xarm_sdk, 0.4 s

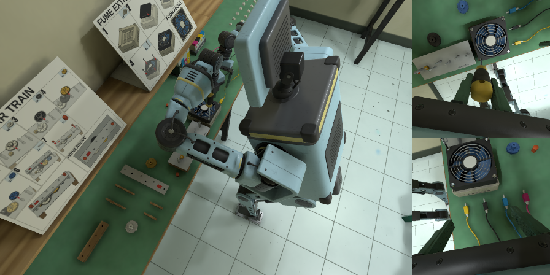R 451 -214 905, 0 50 -86, 100 1 1, 110. L 395 -11 1039, 0 0 -100, -52 -86 0, 32. Base. Camera 119 595 1892, 21 -43 -88, -90 -43 0
right.set_servo_cartesian([450.6, -214.1, 905.2, 179.4, -30.2, 90.6])
right.set_gripper_position(850)
left.set_servo_cartesian([394.8, -10.7, 1039.4, 179.9, -0.3, -31.1])
left.set_gripper_position(251)
base.move(0.0, 0.0, 0.0)

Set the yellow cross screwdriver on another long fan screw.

right.set_servo_cartesian([450.3, -214.0, 905.3, 179.4, -30.2, 90.6])
left.set_servo_cartesian([396.3, -10.7, 1046.0, 179.9, -0.3, -31.1])
left.set_gripper_position(0)
base.move(0.0, -0.1, 0.0)
